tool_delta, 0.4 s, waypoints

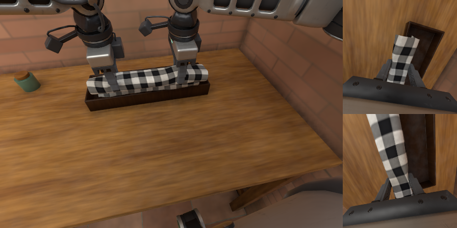R 22 290 398, -3 99 14, -19 -14 97, 45. L -158 283 361, -2 99 14, -20 -14 97, 44. Base. Head -19 50. Camera 415, 0 77 64, 100 0 0

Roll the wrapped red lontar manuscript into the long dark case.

R501541542507500499490 L502540541508501500490
